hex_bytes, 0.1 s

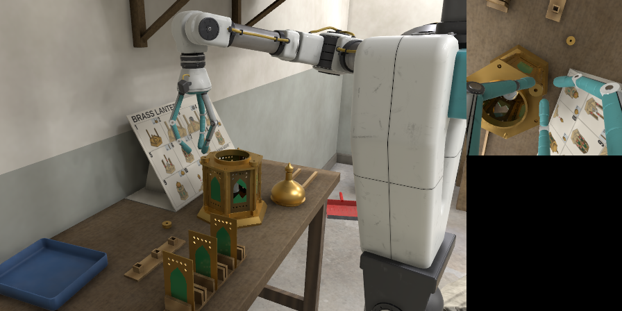R -94 306 924, 1 100 0, -75 1 66, 32, tips 0 -22 200, 19 11 200, -20 11 200. Base. Camera 511, 0 33 94, 100 1 0

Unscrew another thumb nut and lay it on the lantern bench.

7CE7FB7F47FB80B8EED0B800800800800800800800800800800800800
